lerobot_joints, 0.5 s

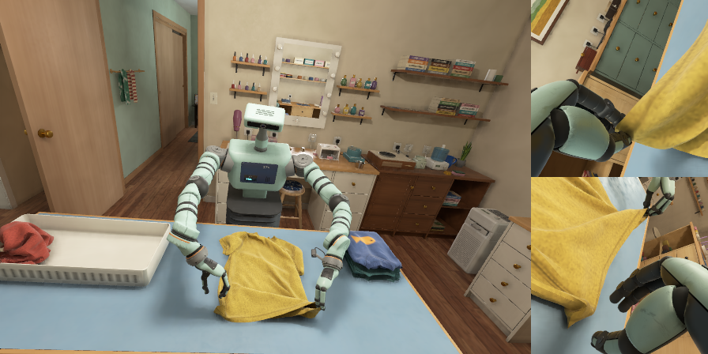R joints 95 30 -57 20 133 -79 -60, 745 -154 884, 24 0 -97, 19 98 5, 32, tips 13 17 104, 18 62 105, 4 62 106. L joints 79 43 -52 58 78 -41 1, 777 178 868, 38 0 -93, -76 57 -31, 0, tips 11 -42 102, 19 -47 105, 3 -44 104. Torso joints 162. Base. Camera 1271 -110 1514, -91 12 -41, 8 99 11
{"right_j1.pos": 94.8, "right_j2.pos": 30.2, "right_j3.pos": -57.1, "right_j4.pos": 19.6, "right_j5.pos": 133.5, "right_j6.pos": -79.3, "right_j7.pos": -60.2, "right_grip.pos": 40, "right_thumb_x.pos": 12.6, "right_thumb_y.pos": 16.7, "right_thumb_z.pos": 104.2, "right_index_x.pos": 17.8, "right_index_y.pos": 61.7, "right_index_z.pos": 104.9, "right_middle_x.pos": 3.5, "right_middle_y.pos": 61.9, "right_middle_z.pos": 105.6, "left_j1.pos": 78.6, "left_j2.pos": 43.0, "left_j3.pos": -52.2, "left_j4.pos": 58.2, "left_j5.pos": 77.8, "left_j6.pos": -40.6, "left_j7.pos": 1.2, "left_grip.pos": 0, "left_thumb_x.pos": 11.1, "left_thumb_y.pos": -42.3, "left_thumb_z.pos": 101.6, "left_index_x.pos": 18.5, "left_index_y.pos": -46.6, "left_index_z.pos": 105.2, "left_middle_x.pos": 3.5, "left_middle_y.pos": -43.7, "left_middle_z.pos": 103.5, "t1.pos": 161.6, "forward.pos": 0.0, "left.pos": 0.0, "turn_left.pos": 0.0}

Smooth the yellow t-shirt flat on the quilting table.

{"right_j1.pos": 91.5, "right_j2.pos": 35.9, "right_j3.pos": -61.3, "right_j4.pos": 35.4, "right_j5.pos": 126.3, "right_j6.pos": -66.0, "right_j7.pos": -44.9, "right_grip.pos": 35, "right_thumb_x.pos": 12.7, "right_thumb_y.pos": 20.9, "right_thumb_z.pos": 104.1, "right_index_x.pos": 17.8, "right_index_y.pos": 60.7, "right_index_z.pos": 104.9, "right_middle_x.pos": 3.5, "right_middle_y.pos": 60.9, "right_middle_z.pos": 104.6, "left_j1.pos": 78.6, "left_j2.pos": 43.0, "left_j3.pos": -52.2, "left_j4.pos": 58.1, "left_j5.pos": 77.9, "left_j6.pos": -40.6, "left_j7.pos": 1.0, "left_grip.pos": 0, "left_thumb_x.pos": 13.3, "left_thumb_y.pos": -45.2, "left_thumb_z.pos": 100.1, "left_index_x.pos": 16.7, "left_index_y.pos": -39.1, "left_index_z.pos": 102.9, "left_middle_x.pos": 3.5, "left_middle_y.pos": -42.6, "left_middle_z.pos": 103.5, "t1.pos": 161.6, "forward.pos": 0.0, "left.pos": 0.0, "turn_left.pos": 0.0}
